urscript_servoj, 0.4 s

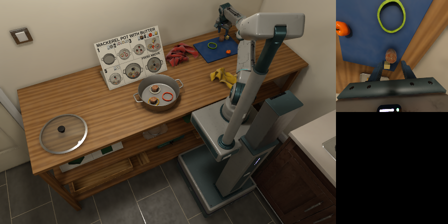R joints 41 73 48 41 -60 70 -121, 718 -367 81, 10 -24 -97, 92 40 0, 52. Torso joints 549. Base. Camera -474 727 1207, 51 -28 -81, -44 -90 3
servoj([0.7149, 1.2808, 0.8429, 0.7191, -1.0475, 1.2236, -2.1065])
rq_move(135)
set_torso([0.549])
set_base([0.000, 0.000, 0.0000])

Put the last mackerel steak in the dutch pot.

servoj([0.7210, 1.3019, 0.8267, 0.7394, -1.0532, 1.1849, -2.0913])
set_base([0.000, 0.000, 0.0002])
